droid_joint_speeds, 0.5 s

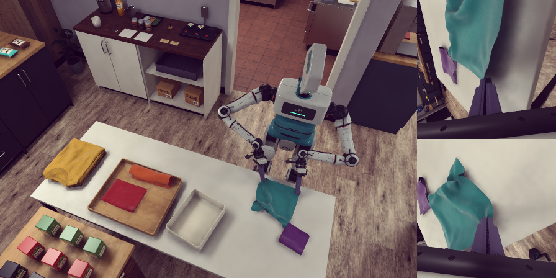R joints 71 47 -101 116 44 -47 135, 465 -86 43, 40 38 -83, -64 -53 -55, 2. L joints 37 34 -79 118 -5 -94 1, 469 151 32, 72 18 -67, -65 -17 -74, 2. Torso joints 398. Base. Camera 1559 -15 1721, -59 -25 -77, -39 92 -1

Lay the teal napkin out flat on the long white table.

[0.01, -0.06, -0.02, -0.05, 0.05, -0.05, -0.03, 0.99, 0.00, -0.01, 0.00, -0.02, 0.01, 0.01, 0.00, 0.99, 0.000, 0.000, 0.000, 0.000]
